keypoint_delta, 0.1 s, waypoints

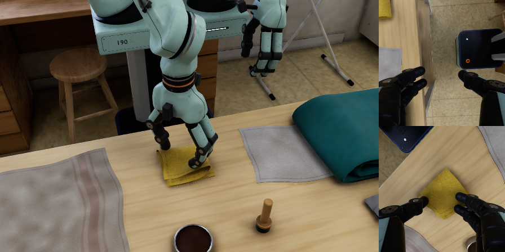R -22 585 571, 0 100 0, 86 0 -50, 57, tips 0 -41 177, 15 39 178, -15 39 178. L 166 528 844, -18 98 -5, -27 0 96, 71, tips 0 48 177, 15 -46 178, -15 -46 178. Camera 630, 0 67 74, 100 0 0

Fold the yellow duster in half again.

R503511497505499498497499502t500500500i500500500m500500500 L500500500t500500500i500500500m500500500
